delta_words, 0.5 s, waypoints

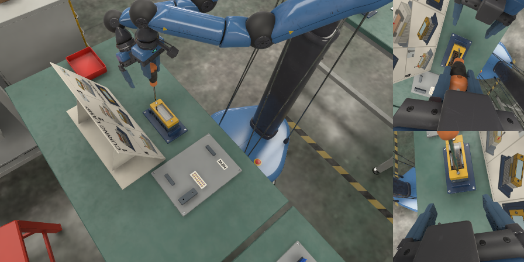R -163 872 704, 38 82 -43, -76 1 -65, 92. L -112 736 628, 0 100 0, 64 0 77, 31. Base. Camera 1824, 5 88 48, 100 -5 0

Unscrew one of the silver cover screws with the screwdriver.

R right 1 away 1 tipaway 0 L down 6 near 2 tipaway 0 close 31 B500500500
